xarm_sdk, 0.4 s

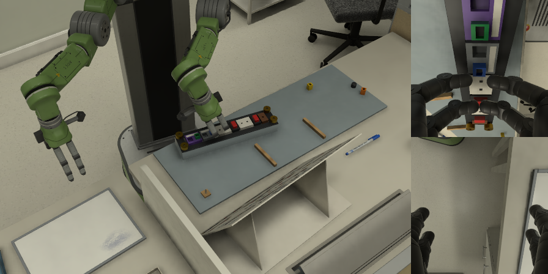R 408 -428 92, 0 0 -100, 97 25 0, 126, tips 18 -74 147, 18 74 147, -18 74 147, -18 -74 147. L 450 33 74, 0 34 -94, -100 2 1, 16, tips 18 16 130, 18 -16 130, -18 -8 130, -18 8 130. Base. Camera 1370 -361 1129, -63 24 -74, 37 93 -2
right.set_servo_cartesian([407.5, -428.4, 91.6, 179.9, -0.1, 104.7])
right.set_gripper_position(850)
right.move_thumb(18.4, -73.8, 146.7)
right.move_index(18.4, 73.7, 146.7)
right.move_middle(-18.4, 73.7, 146.7)
right.move_ring(-18.4, -73.7, 146.7)
left.set_servo_cartesian([449.9, 33.1, 74.1, 179.5, 19.9, -91.4])
left.set_gripper_position(106)
left.move_thumb(17.7, 15.6, 129.8)
left.move_index(18.4, -16.1, 130.4)
left.move_middle(-18.4, -7.8, 130.2)
left.move_ring(-18.4, 8.0, 130.3)
base.move(0.0, 0.0, 0.0)

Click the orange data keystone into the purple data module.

right.set_servo_cartesian([407.2, -428.3, 91.8, 179.9, 0.0, 104.7])
right.move_index(18.4, 73.6, 146.7)
right.move_middle(-18.4, 73.6, 146.7)
right.move_ring(-18.4, -73.6, 146.7)
left.set_servo_cartesian([446.7, 128.5, 85.6, 179.5, 19.9, -84.8])
left.set_gripper_position(162)
left.move_thumb(18.7, 19.7, 130.6)
left.move_index(18.4, -19.8, 130.7)
left.move_middle(-18.4, -18.8, 130.1)
left.move_ring(-18.4, 18.9, 130.1)
